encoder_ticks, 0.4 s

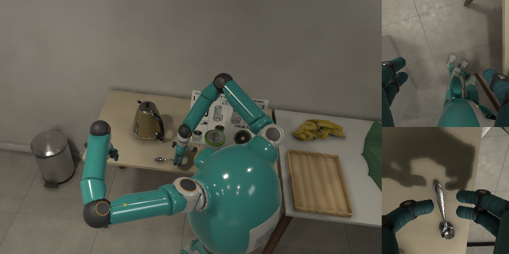R joints 116 28 -128 108 -88 31 142, 386 -35 29, 8 8 -99, -71 71 0, 28, tips 0 -23 129, 12 22 131, -12 21 130. L joints 95 103 -66 115 -66 100 -26, 336 383 333, 0 0 -100, 45 -89 0, 111, tips 0 64 145, 12 -63 146, -12 -63 146. Torso joints 486. Base. Camera -461 708 1469, 50 -48 -72, -63 -77 7
3370,2368,596,3278,1041,2405,3662,28,0,-23,129,12,22,131,-12,21,130,3133,3220,1295,3357,1302,3189,1751,111,0,64,145,12,-63,146,-12,-63,146,486,0,0,2048

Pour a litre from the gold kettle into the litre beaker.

3396,2479,639,3319,1104,2399,3556,28,0,-24,129,12,22,131,-12,21,130,3133,3219,1295,3357,1302,3189,1752,111,0,64,145,12,-64,147,-12,-63,146,486,0,0,2048
